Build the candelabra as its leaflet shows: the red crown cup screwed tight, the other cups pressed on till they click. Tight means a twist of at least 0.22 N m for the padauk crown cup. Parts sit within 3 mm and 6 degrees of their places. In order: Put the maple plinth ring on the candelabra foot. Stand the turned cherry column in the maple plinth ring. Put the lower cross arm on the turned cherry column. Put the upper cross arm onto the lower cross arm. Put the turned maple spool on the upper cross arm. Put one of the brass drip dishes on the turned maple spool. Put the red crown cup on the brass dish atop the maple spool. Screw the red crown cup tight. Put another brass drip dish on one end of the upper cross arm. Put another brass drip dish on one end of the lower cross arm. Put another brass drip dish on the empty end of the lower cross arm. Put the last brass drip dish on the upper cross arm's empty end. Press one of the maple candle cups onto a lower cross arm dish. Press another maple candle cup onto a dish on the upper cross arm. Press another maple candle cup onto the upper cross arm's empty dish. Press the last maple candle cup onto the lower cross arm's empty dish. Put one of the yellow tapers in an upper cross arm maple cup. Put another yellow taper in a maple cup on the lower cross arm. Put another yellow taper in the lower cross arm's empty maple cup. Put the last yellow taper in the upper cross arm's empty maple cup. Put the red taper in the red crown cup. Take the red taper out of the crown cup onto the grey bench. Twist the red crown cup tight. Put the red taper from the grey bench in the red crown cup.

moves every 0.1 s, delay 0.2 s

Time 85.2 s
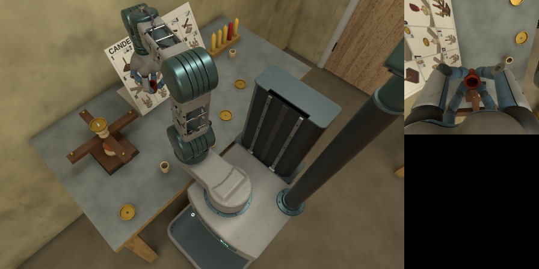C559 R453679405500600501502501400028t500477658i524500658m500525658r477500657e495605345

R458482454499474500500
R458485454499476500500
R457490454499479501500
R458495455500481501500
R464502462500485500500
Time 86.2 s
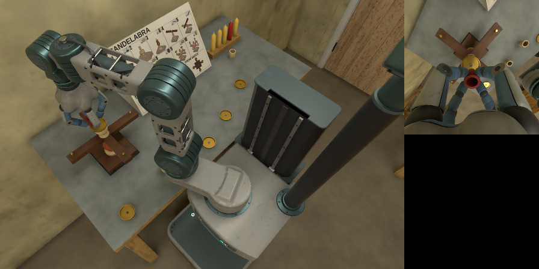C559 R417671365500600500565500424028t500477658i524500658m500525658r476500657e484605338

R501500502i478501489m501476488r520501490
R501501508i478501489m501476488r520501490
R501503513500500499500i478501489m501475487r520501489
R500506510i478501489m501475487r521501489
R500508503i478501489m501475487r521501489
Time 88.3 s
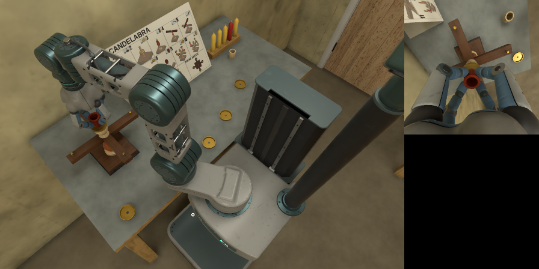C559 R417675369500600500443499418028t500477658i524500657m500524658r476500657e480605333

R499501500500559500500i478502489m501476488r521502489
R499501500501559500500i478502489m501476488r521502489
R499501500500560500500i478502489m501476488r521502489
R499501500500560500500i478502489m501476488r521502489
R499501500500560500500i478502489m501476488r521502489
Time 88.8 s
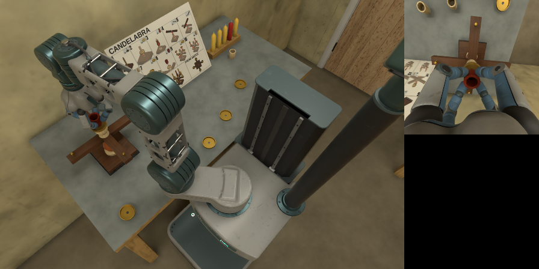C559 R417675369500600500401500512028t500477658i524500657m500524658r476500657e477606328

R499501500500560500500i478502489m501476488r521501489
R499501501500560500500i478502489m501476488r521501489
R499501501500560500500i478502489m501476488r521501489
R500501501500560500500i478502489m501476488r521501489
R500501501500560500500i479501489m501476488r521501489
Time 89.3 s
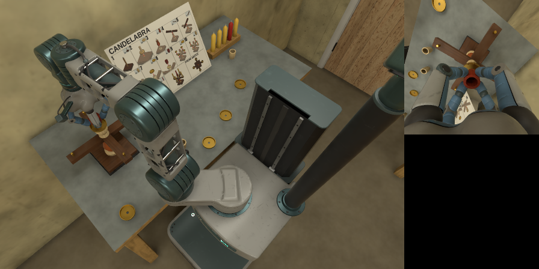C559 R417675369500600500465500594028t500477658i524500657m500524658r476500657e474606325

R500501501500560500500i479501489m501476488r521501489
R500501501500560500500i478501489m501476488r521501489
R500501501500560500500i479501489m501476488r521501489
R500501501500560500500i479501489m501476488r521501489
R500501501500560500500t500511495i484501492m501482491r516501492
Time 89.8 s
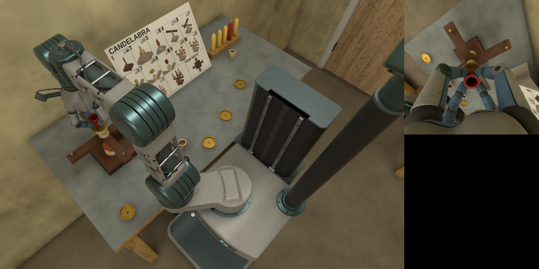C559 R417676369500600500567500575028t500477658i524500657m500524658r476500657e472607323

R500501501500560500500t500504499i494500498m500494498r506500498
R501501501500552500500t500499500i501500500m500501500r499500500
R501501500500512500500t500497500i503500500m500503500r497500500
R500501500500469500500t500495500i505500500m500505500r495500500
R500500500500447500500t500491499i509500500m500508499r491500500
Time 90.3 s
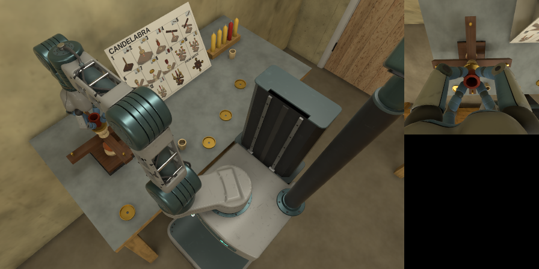C559 R417676369500600500599500488032t500475658i525500658m500526658r474500657e471607322

R500500500500443500500i506500500m500505499
R500500500500442500500t500496500i503500500r497500500
R500500500500442500500t500501500
R500500500500442500500t500501500
R500499500500443500500r501500500
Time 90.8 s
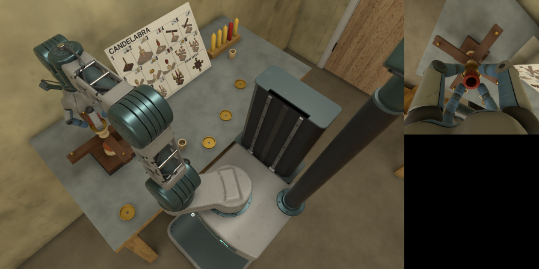C559 R417676369500600500567500574047t500466658i533500658m500533657r466500657e473607323

R500499500500443500500
R500500500499443500500
R500500500499443500500
R500500500500443500500
R500500500500442500500
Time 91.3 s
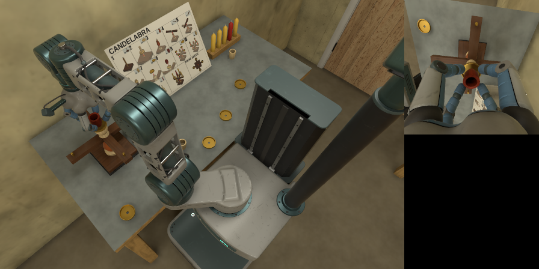C559 R417676369500600500468500595046t500467658i533500658m500533657r467500657e474606325

R500500500500443500500
R501500500500443500500
R501500500500443500500e506499510
R500500500500443500500
R500500501500443500500
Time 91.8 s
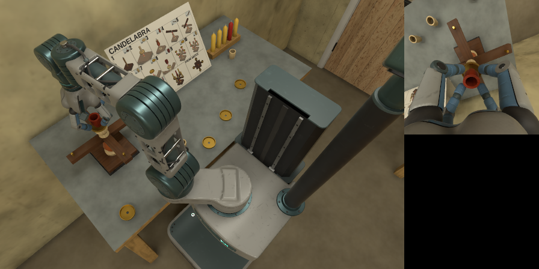C559 R417676369500600500402500518046t500467658i533500658m500533657r467500657e477606328

R500500500500443500500
R500500500500443500500
R500500500500443500500
R500500500500442500500
R500500499500442500500
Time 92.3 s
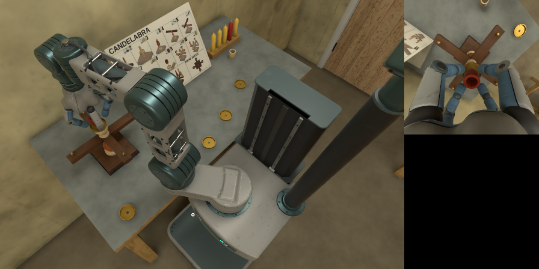C559 R417676369500600500436500423046t500467658i533500658m500533657r467500657e480605333

R500500500500443500500
R500500500500443500500
R500500500500443500500t500505500i494500500m500496500r505500500
R500500500500443500500
R501500500500447500500t500505500i494500500m500496500r505500500
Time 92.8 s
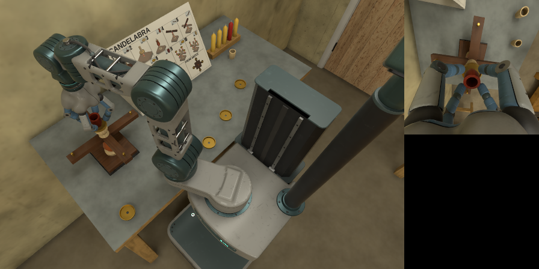C559 R417676369500600500536500407046t500467658i533500658m500533657r467500657e482605339

R501500500500466500500t500505500i494500500m500496500r505500500
Rt500505500i494500500m500496500r505500500
Rt500505500i494500500m500496500r505500500
Rt500500499i499500499m500496500r500500499
R500500500500504500500t500504498i494500497m500497499r505500498
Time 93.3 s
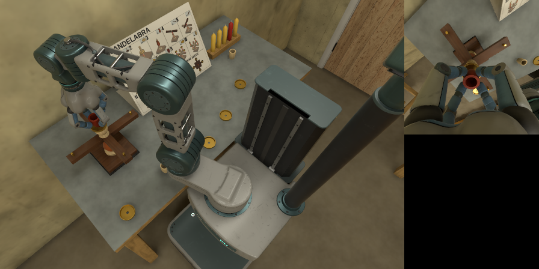C559 R417676369500600500584500445033t500475658i525500658m500527657r474500658e484605341

R500500500500523500500t500509496i486500494m500490496r513500495
R499500500500545500500t500515494i479500490m500482491r521500491
R500500499500555500500t500515493i477500489m500480490r523500489
R500500499500557500500m500480490
R500499500500557500500
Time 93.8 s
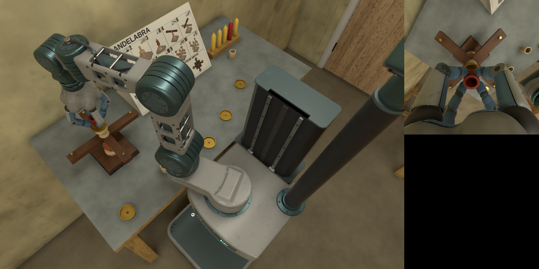C559 R417676369501600500552500415029t500476657i523500658m500525657r475500657e482605339

R499499500500557500500
R499500500501557500500
R499500500501558500500
R499499500500558500500
R499499500500557500500
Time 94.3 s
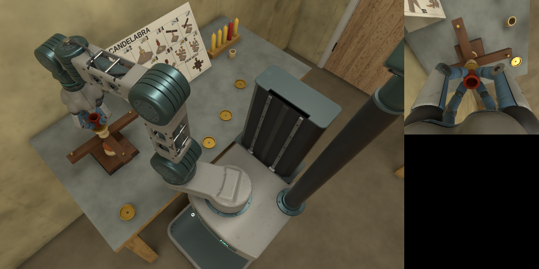C559 R417676369500600500452500412029t500477657i523500658m500525657r475500657e480605333

R499500500500557500500
R499500500500557500500
R499499501500557500500
R499499501501557500500
R500500501501557500500
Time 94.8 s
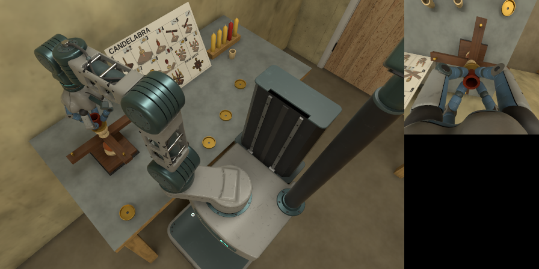C559 R417676369500600500400500499029t500477657i523500658m500525657r475500657e477606329

R500500501500558500500
R500499501500558500500
R500499501500557500500
R500500501500557500500
R500500501500557500500
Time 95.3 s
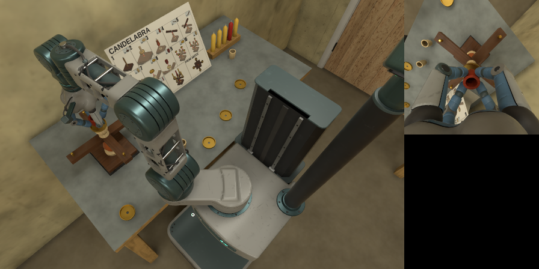C559 R417676369500600500450500587029t500477657i523500658m500525657r475500657e474606325

R500499501500557500500
R501500501500557500500
R501500501501557500500
R501499500501558500500
R501500500500558500500
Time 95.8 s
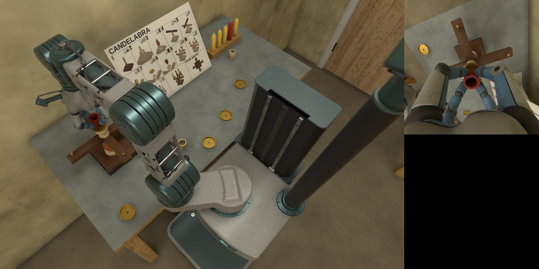C559 R417676369500600500550500586029t500476657i523500658m500524657r475500657e473607323

R501500500500557500500t500510496i483500492m500485493r517500492
R501499500500557500500t500504499i494500498m500495498r506500498
R500500500500549500500t500499500i501500500m500501500r499500500
R500500500500510500500t500497500i503500500m500503500r497500500
R500500499500468500500t500495500i505500500m500505500r495500500
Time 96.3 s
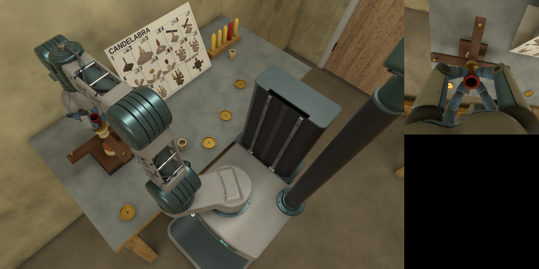C559 R417676369500600500600500499030t500476658i524500658m500525657r475500658e471607322

R500500499500447500500t500493499i509500499m500508500r493500499
R500500500500442500500m500506500r495500499
R500500500500442500500t500497500i504500500m500502500r498500500
R500500500500442500500
R500500500500443500500
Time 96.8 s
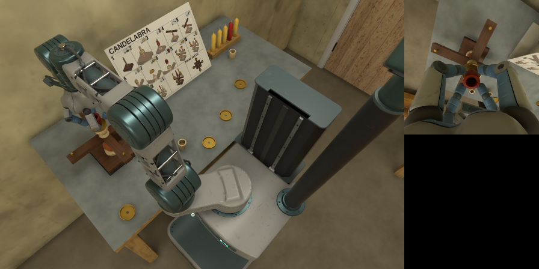C559 R417676369500600500580500561046t500468657i533500657m500533657r467500657e472607323

R500500500500443500500
R500500500500443500500
R500500500500443500500
R500500500500443500500
R500500500500442500500
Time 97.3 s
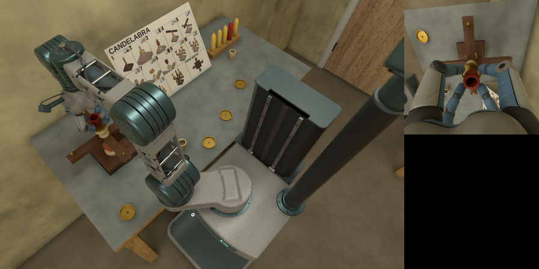C559 R417676369500600500486500599046t500467657i533500658m500532657r468500658e474606324

R500499500500442500500e505499509
R500500500500443499500
R500500501500443499500
R500500500500443500500
R501500500499443500500
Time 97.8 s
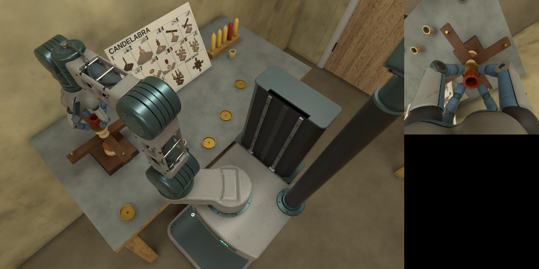C559 R417676369500600500407500536046t500467657i533500658m500532657r468500658e476606328

R501500500500443500500
R500500500500443500500
R500500500500443500500
R500500500500443500500
R500500500500443500500
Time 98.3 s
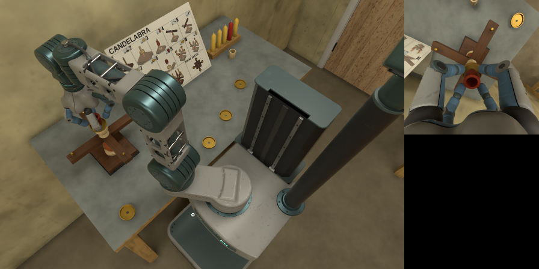C559 R417676369500600500423500436046t500467657i533500658m500532657r468500658e479605332

R500499500500443500500
R500499500500443500500
R500500500500442500500
R500500499500442500500t500505500i494500500m500496501r505500500
R500500500500443500500
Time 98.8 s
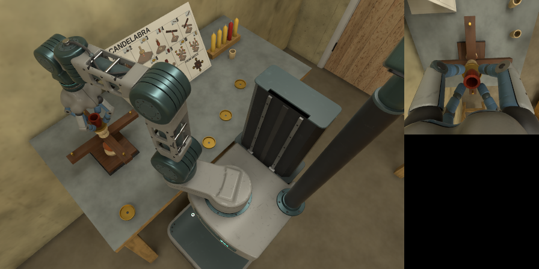C559 R417676369500600500518500402046t500467657i533500658m500532657r468500658e482605337

R500500500500447500500t500505500i494500500m500495500r505500500
R500500500499466500500t500505500i494500500m500494500r505500500
Rt500505500i494500500m500494500r505500500
Rt500505500i494500500m500495500r505500500
Rt500503498i494500497m500494497r506500497
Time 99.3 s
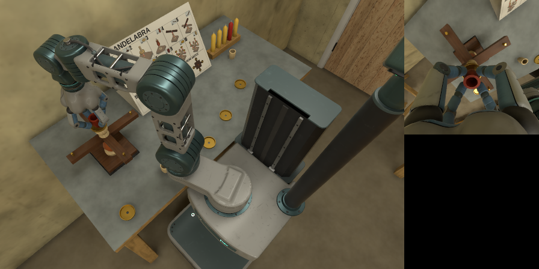C559 R417676369500600500585500447033t500474658i526500658m500526658r474500658e483605341

R500501500500504500500t500508496i486500493m500486493r514500493
R500501500500523500500t500513493i479500488m500479489r521500489
R500500500500545500500i478500488m500479489r521500489
R500499500501556500500i479500489
R500499500501558500500
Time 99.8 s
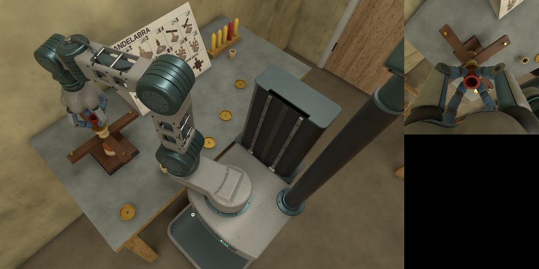C559 R417676369500600500570499429029t500476657i524500657m500524657r476500657e483605340

R500499500500558500500
R500499500500557500500
R500499500500557500500
R500499500501558500500
R500499500500558500500
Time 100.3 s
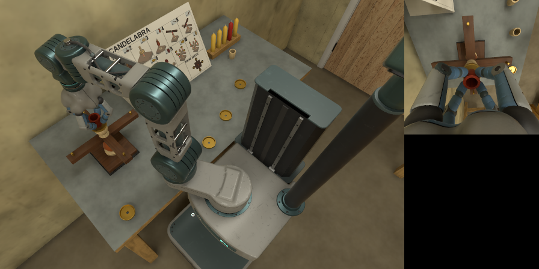C559 R417676369500600500473500404029t500476657i524500657m500524657r476500657e480605334

R499499500500557500500
R500499501500557499500
R500499501500558499500
R500499501500558500500
R500499501500557500500
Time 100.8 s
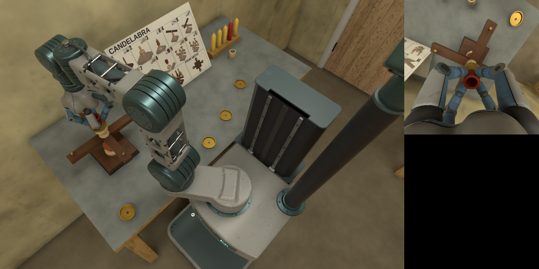C559 R417676369500600500403500477029t500476657i524500657m500524657r476500657e477606329

R500499501500557500500
R500499501500558500500
R500499501501558500500
R500499501500558500500
R500499501500557500500
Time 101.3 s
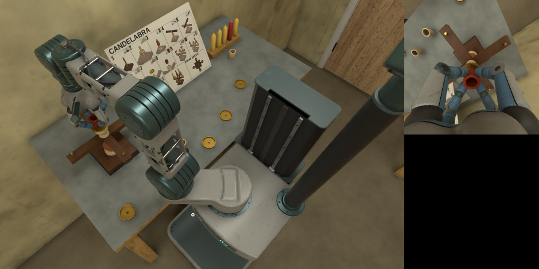C559 R417676369500600500433500574029t500476657i524500657m500524657r476500657e475606326

R500499501500557500500
R500499501500558500500
R500499501500558500500
R500499501500557500500
R500499500500557500500
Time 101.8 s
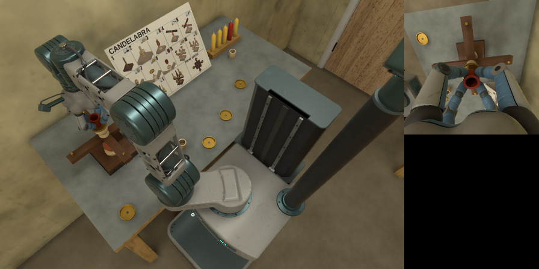C559 R417677369500600500532500595029t500476657i524500657m500524657r476500657e473606324

R500499500500558500500
R500499500501558500500t500509496i484500493m500485493r516500493
R500499500501557500500t500503499i495500498m500495498r505500498
R500499500500549500500t500499500i501500500m500501500r499500500
R500500500500510500500t500497500i503500500m500503500r497500500
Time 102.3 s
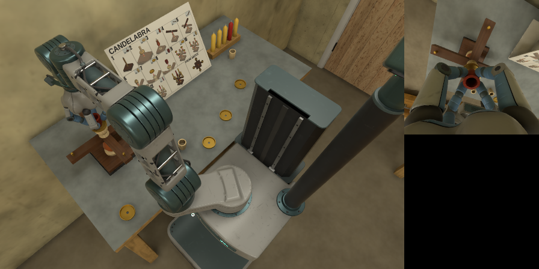C559 R417677369500600500598500518029t500476657i524500657m500524657r476500657e472607322

R500500500500468500500t500495500i505500500m500505500r495500500
R500500500500447500500t500493500i508500500m500506500r494500500
R500500500500443500500i506500500m500505500
R500500499500442500500i503500500m500503500
R501500499500442500500
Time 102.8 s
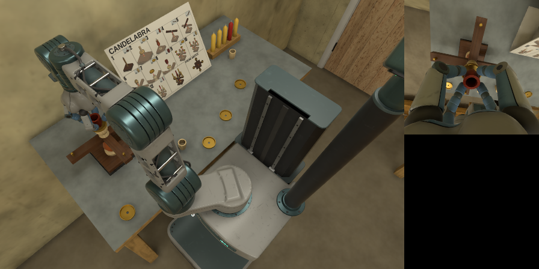C559 R417676369500600500591500541042t500469657i531500658m500531657r469500657e472607322

R500500500500443500500
R500500501500443500500
R500500500500442500500
R500500500500443500500
R500500500500443499500
